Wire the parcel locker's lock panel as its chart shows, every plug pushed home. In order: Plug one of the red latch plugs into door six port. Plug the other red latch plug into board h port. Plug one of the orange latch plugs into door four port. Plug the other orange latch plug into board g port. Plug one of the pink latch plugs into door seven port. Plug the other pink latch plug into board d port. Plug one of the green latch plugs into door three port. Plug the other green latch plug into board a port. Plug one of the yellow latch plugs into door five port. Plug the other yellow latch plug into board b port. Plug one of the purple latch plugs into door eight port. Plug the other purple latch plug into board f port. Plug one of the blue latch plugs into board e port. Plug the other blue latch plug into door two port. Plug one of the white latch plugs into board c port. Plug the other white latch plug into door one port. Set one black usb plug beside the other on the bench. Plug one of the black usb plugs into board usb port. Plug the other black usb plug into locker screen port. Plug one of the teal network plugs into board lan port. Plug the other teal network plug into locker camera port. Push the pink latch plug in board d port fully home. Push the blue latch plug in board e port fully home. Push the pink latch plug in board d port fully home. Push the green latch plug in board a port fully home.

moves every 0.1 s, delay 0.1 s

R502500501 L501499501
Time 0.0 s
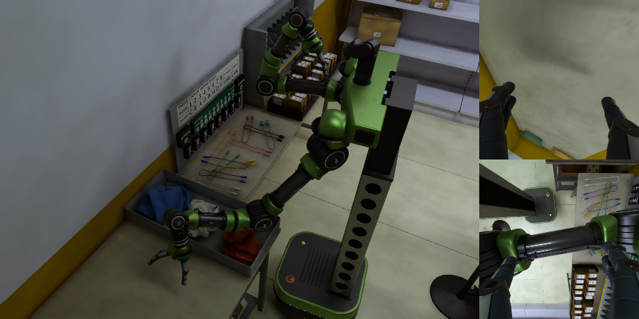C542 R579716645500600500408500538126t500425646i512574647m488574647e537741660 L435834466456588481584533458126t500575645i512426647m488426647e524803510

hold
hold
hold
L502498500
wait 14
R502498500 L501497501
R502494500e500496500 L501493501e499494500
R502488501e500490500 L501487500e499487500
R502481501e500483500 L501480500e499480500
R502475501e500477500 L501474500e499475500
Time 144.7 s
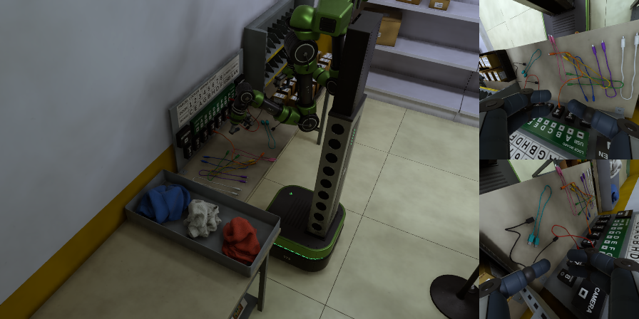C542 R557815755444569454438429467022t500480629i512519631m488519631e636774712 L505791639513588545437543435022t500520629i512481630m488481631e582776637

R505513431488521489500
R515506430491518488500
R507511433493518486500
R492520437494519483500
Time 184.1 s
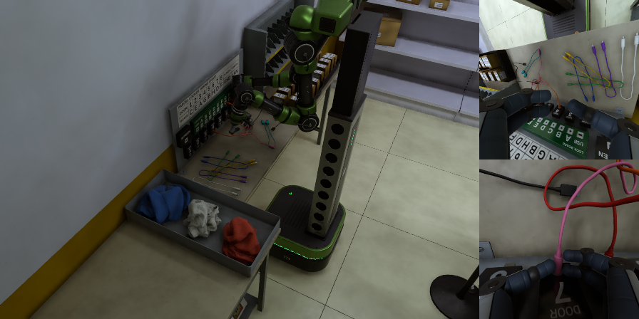C542 R497851755482598491466485407016t500483628i512516631m488516631e584772735 L504791638513588546437543435022t500520629i512481630m488481631e583776637

Rt500495502
Rm500502499
hold
R504494499 L504497503502496501500
R508486498 L507492509505490503500
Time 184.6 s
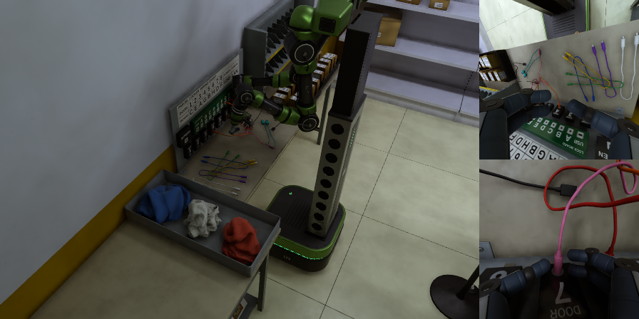C542 R497850755482598491466485407022t500480629i512519631m488519631e585772735 L505791639513588546437543435022t500520629i512481630m488481631e583776637

R517477496500499501500 L504493519510482503500
R530471493499499502500 L495502530515475501500
R543466495497498503500 L484515540520468497500
R555462503495497504500 L475528548523463491500
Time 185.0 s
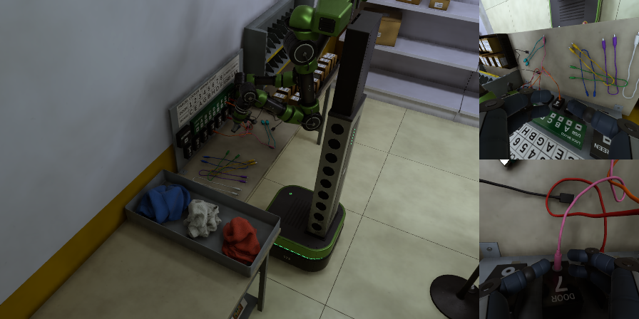C542 R503843753481598490467484407022t500480629i512519631m488519631e596775733 L504790646501582557450550429022t500520629i512481630m488481631e589775638

R561459512492497504500 L474536556524462487500
R565458519490496502500 L478539563523464484500
R565457523489495501500 L489537569521469483500
R566457525488494499500 L502531573518474483500
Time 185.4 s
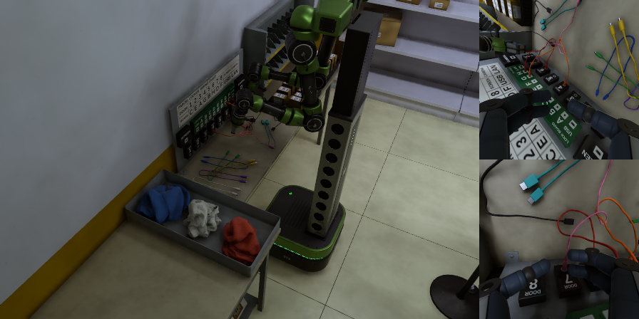C542 R525828758478595479472473408022t500480629i512519631m488519631e616778732 L495802668483564575493575434022t500520629i512481630m488481631e589775633

R566457525488494499500 L522520566514480485500
R566457525488494500500 L544507550511486488500
R566457525489494501500 L563494531508491490500
R566457525491494503500 L574483515507494491500
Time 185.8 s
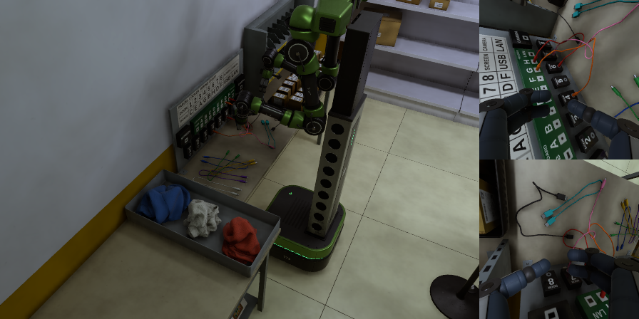C542 R543816765479592467477462410022t500480629i512519631m488519631e625778727 L503807685477557579515582445022t500520629i512481630m488481631e596772623

R566457525494496504500 L578475504505495491500
R565458524496498505500 L578470497505496491500
R561461522499500505500 L574473501505493488500
R553466519501502504500 L566484513506489482500
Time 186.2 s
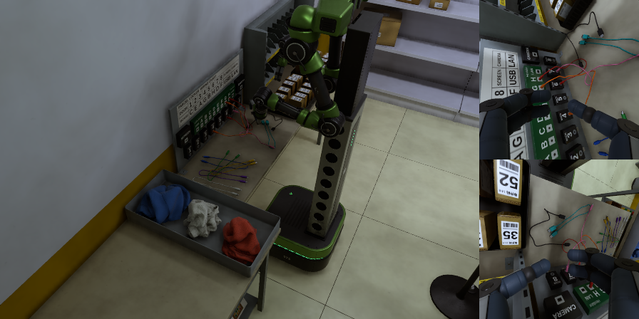C542 R564802773476588459483455412022t500480629i512519631m488519631e627777719 L528799687477555580527583451022t500520629i512481630m488481631e611761606

R545471516503504503500 L557499521505482475500
R536476513503505502500 L545517517501474470500
R527483510503505502500 L533531510497466467500
R516490506 L522541503493461467500
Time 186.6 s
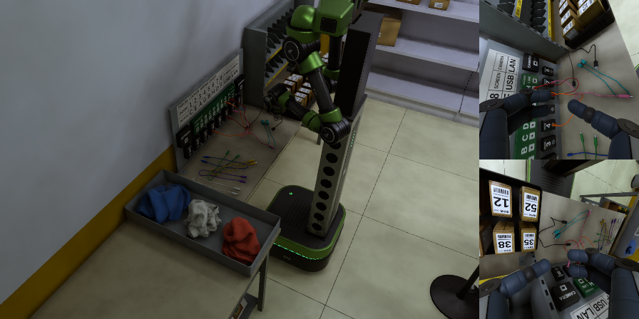C542 R579793778470588463481456412022t500480629i512519631m488519631e625776715 L546799692475558577558573464022t500520629i512481630m488481631e597757584

L513547501490459467500
L508550502488458469500
L504551503487457470500
L502551503486456471500
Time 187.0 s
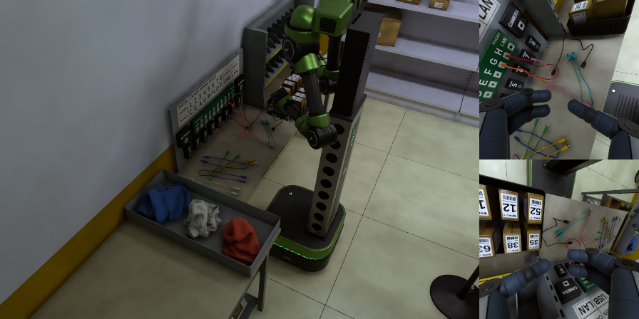C542 R582791779469588464480457412022t500480629i512519631m488519631e625776715 L550815693468576556590543493022t500520629i512481630m488481631e587761585

L501551502485456472500
L500551502484456472500
L500552502483456472500
L499552503482457473500
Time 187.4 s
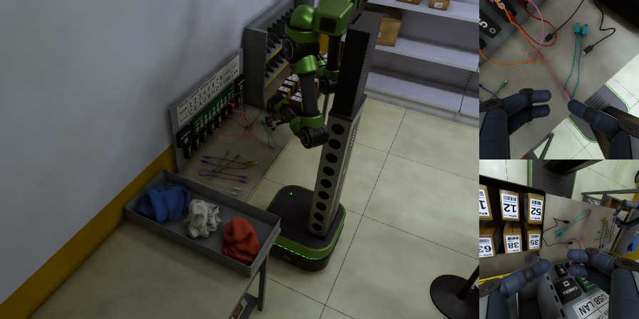C542 R581791779469588464480457412022t500480629i512519631m488519631e625776715 L550832693475593526592515536022t500520629i512481630m488481631e583768596

L499552503481459475500
L498549502482463477500
L498545501484470481500
L499538501489479486500
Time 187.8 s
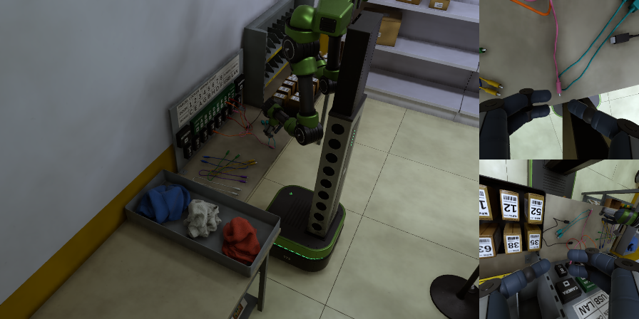C542 R582791780469588464480457412022t500480629i512519631m488519631e625776715 L550850693497600498570503572022t500520629i512481630m488481631e579774609

L500529500493487492500
L500518500
hold
hold
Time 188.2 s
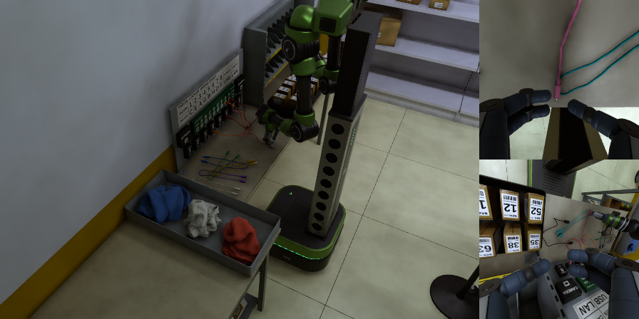C542 R581791780469588464480457412022t500480629i512519631m488519631e625776715 L550859693508599490558503581022t500520629i512481630m488481631e577775614

L500500499500500500500
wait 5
L500500499
hold
hold
hold
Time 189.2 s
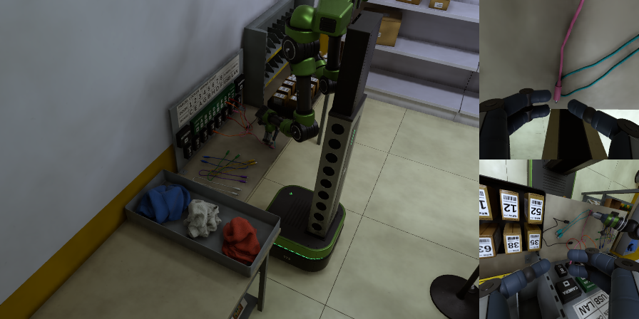C542 R581791780469588464480457412022t500480629i512519631m488519631e625776715 L550859693508599490558504581022t500520629i512481630m488481631e577775614

L500507498499502498500
L500514498498503497500
L500519497497504496500
L499519498497503496500
L499517498
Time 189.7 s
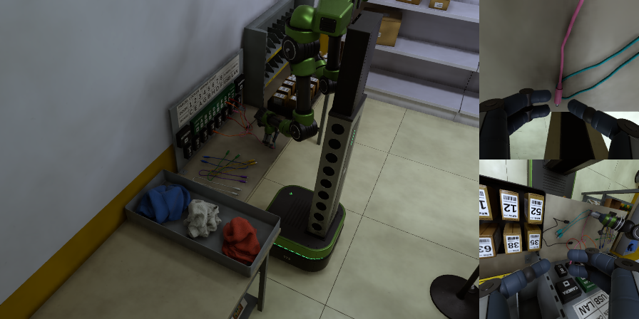C542 R581791780469588464480457412022t500480629i512519631m488519631e625776715 L550864692511599488561503579022t500520629i512481630m488481631e575776618

L500514499
L500510499
L501506499
L501503499
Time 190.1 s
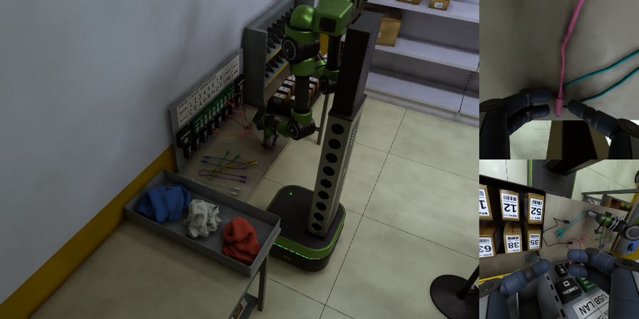C542 R581791780469588464480457412022t500480629i512519631m488519631e625776715 L549868692512598486562503579022t500520629i512481630m488481631e574776620

hold
hold
L500500500t500496500i500504500m500504500
Lt500495500i500505500m500505500
Lm500505500
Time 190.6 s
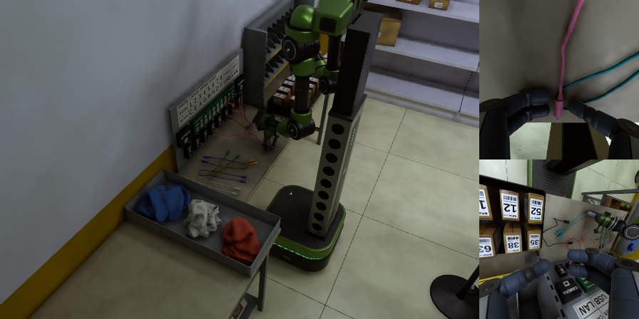C542 R581791780469588464480457412022t500480629i512519631m488519631e625776715 L550869692512598486562503579019t500519629i512483630m488482631e574777620

Lt500495500i500505500m500505500
Lt500495500i500505500m500505500
Lt500495500i500505500m500505500
Lt500501500i500505500m500501500
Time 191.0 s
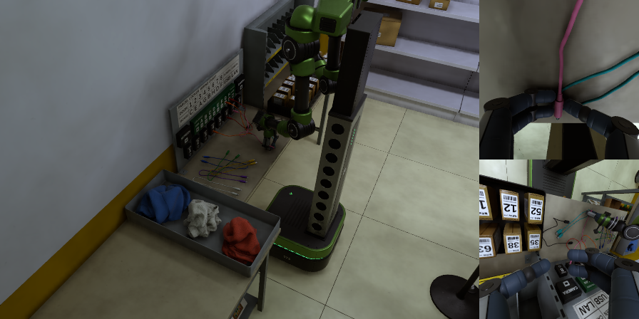C542 R581791780469588464480457412022t500480629i512519631m488519631e625776715 L549869692512598486562503579008t500513629i512488631m488488631e574777620

Lt500496497i500503498m500503498
Lt500492494i500505496m500506496
Lt500486491i500509494m500510494
Lt500488493
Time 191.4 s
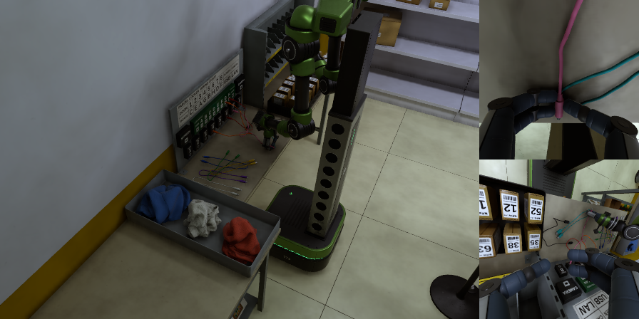C542 R581791780469588464480457412022t500480629i512519631m488519631e625776715 L549869692512598486562503579006t500512628i512489630m488489630e574777620

hold
hold
L501498499
L501496499
L501494499
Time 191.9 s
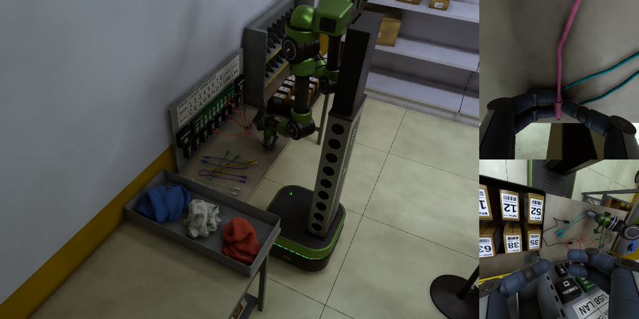C542 R581791780469588464480457412022t500480629i512519631m488519631e625776715 L550869692512598486562503579005t500511628i512489630m488489630e574776620

L500492500
L500493500
hold
hold
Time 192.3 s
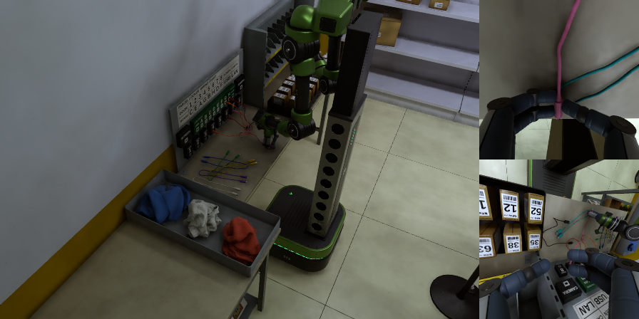C542 R581791780469588464480457412022t500480629i512519631m488519631e625776715 L550866692512598486562503579005t500511628i512489630m488489630e575776619

hold
hold
L501490498
L501480497500501500500
L502468495502505503500
